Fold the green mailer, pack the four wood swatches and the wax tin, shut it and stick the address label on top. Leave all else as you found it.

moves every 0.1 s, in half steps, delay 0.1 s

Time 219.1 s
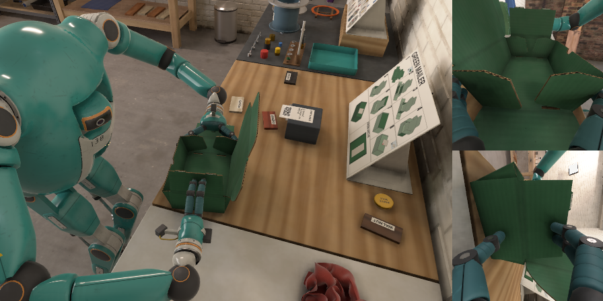C544 R484663375508510599501400510076t500453645i512545646m488549646e405651312 L488675433491522403400500510126t500599628i512400630m488401631e440653542

R498502504500502500500 Lt500479512i500520512m500517511
Rm500497500 L500502502m500515509
R498502504500502500500m500497501 L502502502t500477510i500526510m500525508
R496502504 L502502502t500484508i500516506m500518506
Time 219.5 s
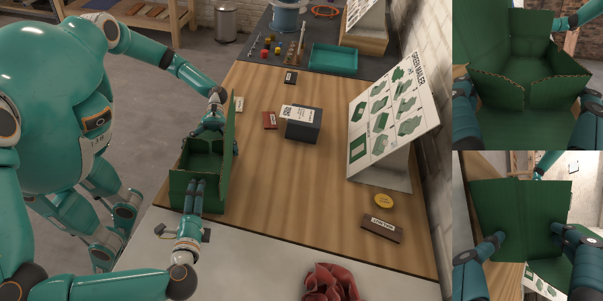C544 R484663376509510599501400510075t500453645i512545646m488547646e404652312 L488675433490522403401500510126t500582638i512416641m488416641e441653541

R496502506500502500500 L500502502t500492505i500508503m500510503
R498500504 Lt500498502i500500501m500503501
Rm500498500 Lt500500501i500498499m500502501
Lt500501500i500497499m500499500
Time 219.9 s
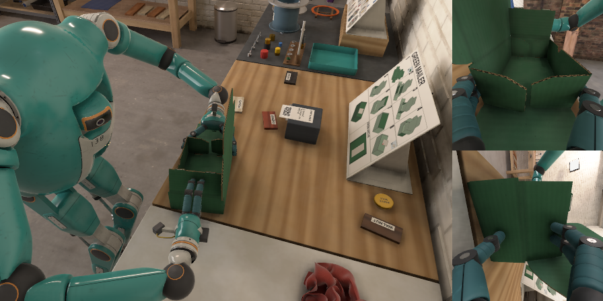C544 R483663376511510599501400510075t500453645i512545646m488545647e402652312 L488675433490522403401500511126t500584639i512419641m488420642e441653541

Lt500502499i500497498m500498499
Li500498499
Li500500501m500498499
Li500500501m500498499
